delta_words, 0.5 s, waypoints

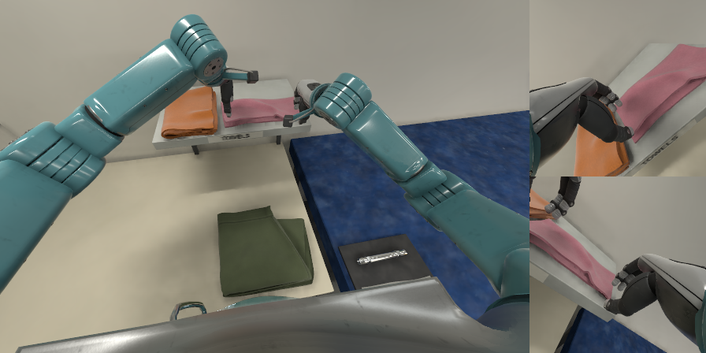R 99 309 468, -4 91 41, -8 -41 91, 31, tips 15 24 124, 21 69 125, 4 69 125. L -102 295 486, -1 99 14, 9 14 -99, 46, tips 16 -16 124, 21 -77 125, 4 -77 125. Base. Head -8 52. Camera 682, 0 79 61, 100 0 0

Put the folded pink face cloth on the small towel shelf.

R right 2 up 4 near 6 tipaway 0 open 7t500494500i500506500m500506500 L up 2 near 3 tipaway 1 open 7t500505500i500494500m500495500
